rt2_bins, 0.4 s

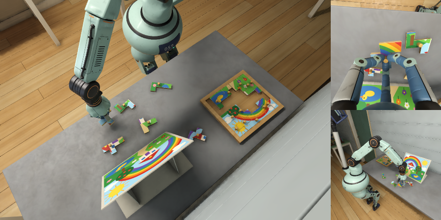R 215 -507 79, 0 0 -100, 45 89 0, 8, tips 0 -12 146, 10 6 146, -10 6 146. Base. Camera 679 -517 932, -34 25 -91, 63 78 -2

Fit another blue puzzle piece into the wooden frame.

0 158 180 130 128 128 90 255 128 128 128 128 128 128 128 128 128 128 128 128
